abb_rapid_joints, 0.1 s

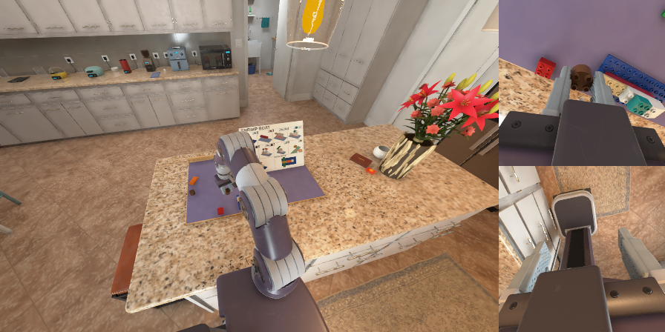R joints -15 1 6 125 0 48 15, 329 -114 1221, 0 0 -100, 0 -100 0, 94. L joints 101 37 28 78 0 37 6, -25 628 1033, 0 1 -100, 96 28 0, 30. Torso joints 864. Base. Head 76 45. Camera -40 82 1743, 17 69 -71, 97 -24 0
T_ROB_R: MoveAbsJ [-15.2,0.7,6.3,125.2,-0.1,47.9,15.2], vmax, fine, tool0;
T_ROB_R: g_MoveTo 94.0;
T_ROB_L: MoveAbsJ [101.0,36.5,28.0,78.2,-0.2,36.7,5.7], vmax, fine, tool0;
T_ROB_L: g_MoveTo 30.2;
Set_torso [864.4];
Set_base [0.0,0.0,0.0];
Set_head [76.0,44.7];

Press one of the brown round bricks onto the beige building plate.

T_ROB_R: MoveAbsJ [-15.1,0.7,6.3,125.2,0.0,47.9,15.1], vmax, fine, tool0;
T_ROB_L: MoveAbsJ [95.9,32.4,29.8,82.7,0.6,34.8,-1.5], vmax, fine, tool0;
T_ROB_L: g_MoveTo 0.0;
